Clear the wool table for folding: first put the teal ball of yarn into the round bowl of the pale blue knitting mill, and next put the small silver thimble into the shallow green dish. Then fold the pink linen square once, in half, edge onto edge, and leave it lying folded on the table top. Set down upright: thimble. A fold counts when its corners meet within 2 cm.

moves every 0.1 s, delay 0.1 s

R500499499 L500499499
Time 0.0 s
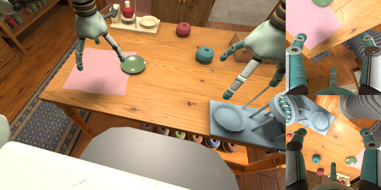C556 R566575317500600500403500523142t500418647i571541647m429541647e624530279 L461587353500600500597500477142t500582647i571459647m429459647e397540325

R500502499 L500501499
R500509499e499510501 L500508499e502510501
R500518498e499520501 L500518498e502519501
R500525498e499528501 L500526498e502528501
R500526499e499529501 L500527499e502529501
R500524499e499526501 L500524499e502527501
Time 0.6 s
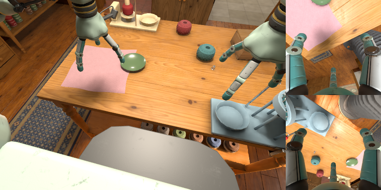C556 R566575317500600500403500523142t500418647i571541647m429541647e624530280 L461587353500600500597500477142t500582647i571459647m429459647e397540326

R500518499e499520501 L500518499e502521501
R500509499
hold
hold
hold
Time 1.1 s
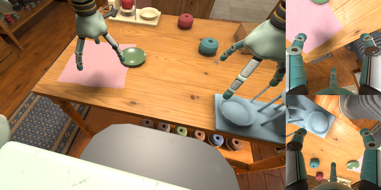C556 R566574317500600500403500523142t500418647i571541647m429541647e624529279 L461586353500600500597500477142t500582647i571459647m429459647e397540325

hold
hold
R502502507501496498500t500504500i497498500m503498500 L503502504500495500500
R503505516502491497500t500505500i496498500m504498500 L506504509500490500500
R505509526504485495500i496498500m504498500 L509507515500484500500
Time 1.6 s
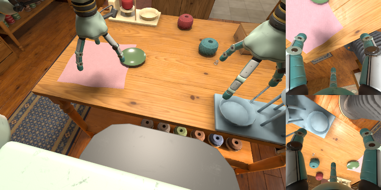C556 R566575318500600500403500522142t500419647i570540647m430540647e624529280 L461587354500600500598500478142t500582647i571459647m429459647e398540326

R506511532505482493500t500504500i496498500m504498500 L510509518500481500500
R507513535505480492500t500503500i496498500m503498500 L511510520500479500500
R508513536505480492500t500503500 L512510521501478500500
R508513536506480492500t500506502i490494502m510494502 L512509521501478500500
R508512536506479492500t500501500i500500499m501500500 L512510520501478500500
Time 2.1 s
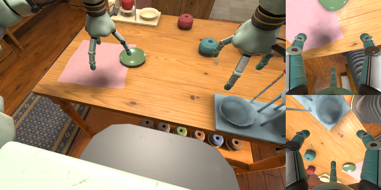C556 R570580333509599507401510495131t500426647i563537647m436537647e619528285 L466591362500600499600500508142t500582647i571459647m429459647e404543330

R507512536506479492500t500508502i489493502m511494502 L512510521501478500500
R507513537506479493500t500498499i505502499m496502499 L512510521500478500500
R507513537506480493500 L513510521500478500500
R508513536506480493500i507504498 L512509521501478500500
R508513536506480492500m497502499 L512510520501478500500
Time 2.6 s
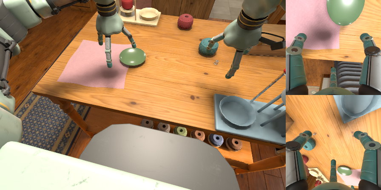C556 R573587351516597520409523465124t500429648i560534648m440535648e614530290 L471596373500600499591500542142t500582647i571459647m429459647e413547334

R508513536506480492500 L512510520501478500500
R508513536505479492500 L512510520500478500500
R508513536505479492500 L512510521501478500500
R508513536506480492500 L512509521501478500500
R508513536506480493500 L512509521501478500500
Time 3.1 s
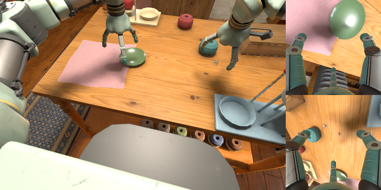C556 R577593368519592533429536440130t500427647i563536646m437536647e610534294 L477602383500600499570500571142t500582647i571459647m429459647e423551337

R508513536506480493500 L512509521500478500500e532510506
R509512536506479493500 L512510520500478500500e533511505
R508513536506479492500 L512510520501479500500
R509512536506480492500 L511509519501479500500
R508512535506480492500 L510508516501482500500
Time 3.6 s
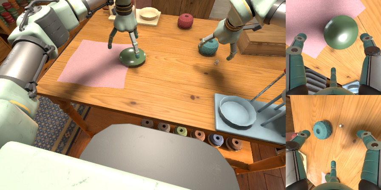C556 R581599386516587547456549425130t500427647i563536646m437536647e607541298 L482606393500600500542500591142t500582647i571459647m429459647e436554340

R507512534505481493500 L507506512501486500500
R506510529505484494500 L504502506
R504507522504487496500 L501500501500497500500
R503503512503492497500
hold
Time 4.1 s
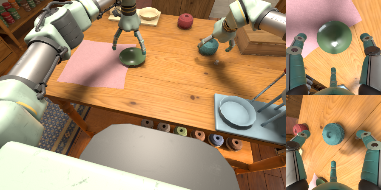C556 R584605401511582557484558420130t500427647i563536646m437536647e602548301 L485609398500600500523500597142t500582647i571459647m429459647e444555340

L500498498
hold
hold
hold
hold
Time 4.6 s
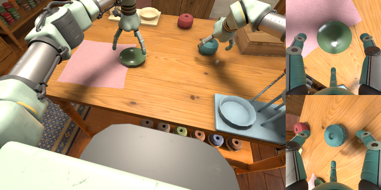C556 R584605403510581558487559420130t500427647i563536646m437536647e601549302 L485609398500600500523500597142t500582647i571459647m429459647e444555340

R499498498 L499498498
R499497497 L499497497
hold
hold
hold
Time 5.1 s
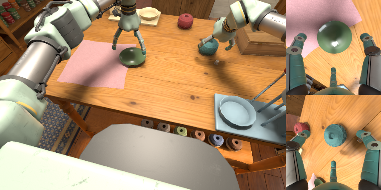C556 R584605403510581558487559420130t500427647i563536646m437536647e601549302 L485609398500600500523500597142t500582647i571459647m429459647e444555340

R500507502t500504500i496498501m502499500
R501516507499500500500t500506499i495497500m503498499
R501525511t500505500m503498500
R502527514499500500500i496498500m503498500 L500499498
R502527514t500501500i496498500m504498500
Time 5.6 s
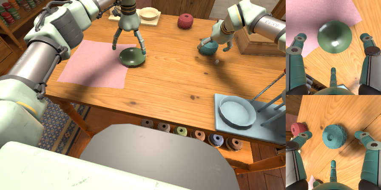C556 R584610405510581557487558420120t500432646i559534647m440535647e598552304 L485609398500600500523500597142t500582647i571459647m429459647e444555340

R503523514t500502500i496498500m504498500
R503520512500500500500t500502500i496498500m504498500
R502517510t500503500i496498500m504498500
R500510505t500503500i496498500m504497500
Rt500504500i496497500m504497500
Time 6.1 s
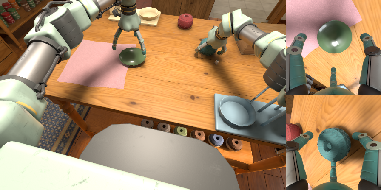C556 R586622412510582556487557419111t500435647i554531647m445532647e585561309 L485609398500600500523500597142t500582647i571459647m429459647e444555340

Rt500504500i496497500m504497500
Ri496497500m504498500
Rt500503500i495498500m504498500
Rt500503500i495498500m504498500
Rt500504500i495498500m504498500
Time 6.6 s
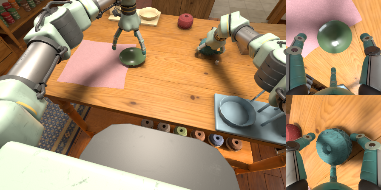C556 R586623413510582556487557419099t500440647i548527647m451528647e582562310 L485609398500600500523500597142t500582647i571459647m429459647e444555340

Rt500504500i496497500m504498500
Rt500504500i500499500m501500500
Rt500504500i501500500m500501500
Rt500499500i500501500
Rt500502500i494497500m505497500
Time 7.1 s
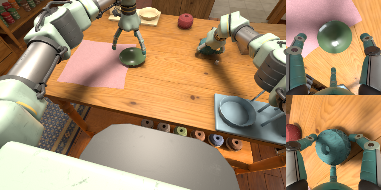C556 R586623413510582556487557419092t500445647i546526647m453527647e582562310 L485609398500600500523500597142t500582647i571459647m429459647e444555340

Rt500505500i489494499m510494499
Rt500509500i486492499m513492499
hold
Ri488494499
hold
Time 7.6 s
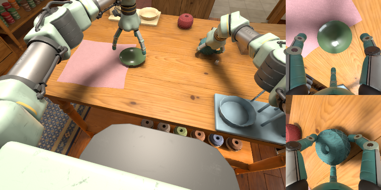C556 R586623413510582556487557419088t500446647i544525647m454526646e582562310 L485609398500600500523500597142t500582647i571459647m429459647e444555340

hold
Rt500508499i490495499
hold
R500497494
hold
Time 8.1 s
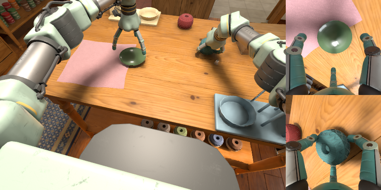C556 R586623413510582556487557419086t500447647i542524647m456525647e582562310 L485609398500600500523500597142t500582647i571459647m429459647e444555340

hold
hold
Ri491493499
hold
R499493496
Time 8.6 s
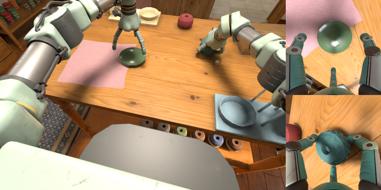C556 R586623413510582556487557419085t500447646i542524647m457525647e584562309 L485609398500600500523500597142t500582647i571459647m429459647e444555340

R499481495
R499466492
R498452485t500508500i493494499m507494499
R498450477500502500500
R498459470499506501500
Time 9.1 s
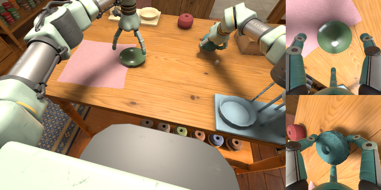C556 R585613411510582557487557419083t500447646i541523647m458525646e590555307 L485609398500600500523500597142t500582647i571459647m429459647e444555340

R498473467498511502500
R497485465498516502500
R497491463497520502500
R497495457497521503500
R497496453497521503500i493493499m506494500
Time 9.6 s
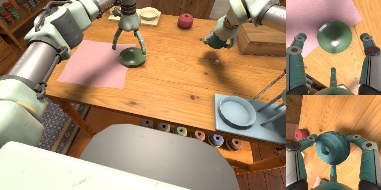C556 R585601397518583553471556422083t500447647i541523647m458524646e602544301 L485609398500600500523500597142t500582647i571459647m429459647e444555340

R498497449497521503500
R497497449496522502500
R497497449496522502500
R497497450496521502500
R497498450497521503500
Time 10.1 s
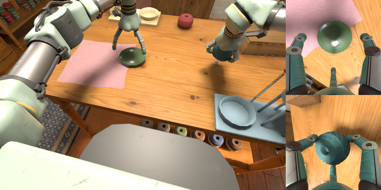C556 R584600374531586541444551434082t500448647i541522647m458523647e609537296 L485609398500600500523500597142t500582647i571459647m429459647e444555340

R497498450497521503500
R497498450496522503500
R498498451496522502500
R498498456496521502500
R499499458497520502500
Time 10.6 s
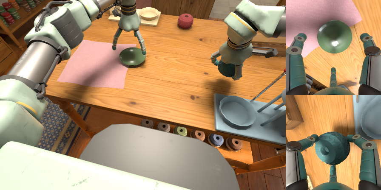C556 R583600352538589525423546455082t500448647i541522647m458523647e613533291 L485609398500600500523500597142t500582647i571459647m429459647e444555340

R500502457497519503500
R503505452498518503500
R506510447498517503500
R509512448498516502500
R509512456499514502500
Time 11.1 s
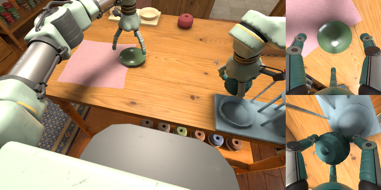C556 R584602330540591511412541478081t500448647i541522647m458522647e619534286 L485609398500600500523500597142t500582647i571459647m429459647e444555340

R507509468499511501500
R503505482
hold
Ri494494499m505496499
hold
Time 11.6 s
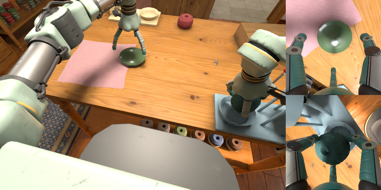C556 R587606317539592504409539491081t500448647i541522647m459522647e624538281 L485609398500600500523500597142t500582647i571459647m429459647e444555341

hold
hold
hold
R500499501
R500499502
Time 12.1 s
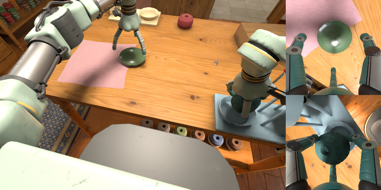C556 R587606317539592503409539491080t500448647i541521647m459522647e624538281 L485609398500600500523500597142t500582647i571459647m429459647e444555341

hold
hold
hold
R499507498
R499515497
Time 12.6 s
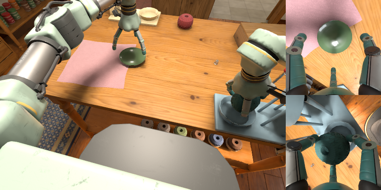C556 R587606318539592503409539491080t500448647i541521647m459522647e624538281 L485609398500600500523500597142t500582647i571459647m429459647e444555341

R500520497
R500518499
R500514499e498508503
R499511499
hold
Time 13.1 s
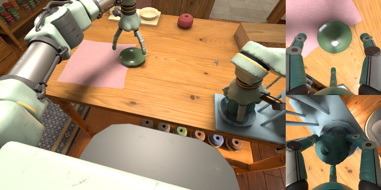C556 R587614318539592503409539490080t500448647i541521647m459522647e624543282 L485609398500600500523500597142t500582647i571459647m429459647e444555341

R499501499
hold
hold
Rt500503500i497497500m502498500
Rt500499500i500500501m500500501
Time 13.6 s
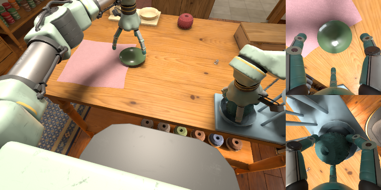C556 R587615318539592503409539491080t500448647i541521647m459522647e623543282 L485608398500600500523500597142t500582647i571459647m429459647e444555341

Rt500498500i501501500m499501500
Rt500497500i502501500m498501500
Rt500496500i503502499m497502499
Rt500493500i509506500m491505500
Rt500494500i509507500m491506500
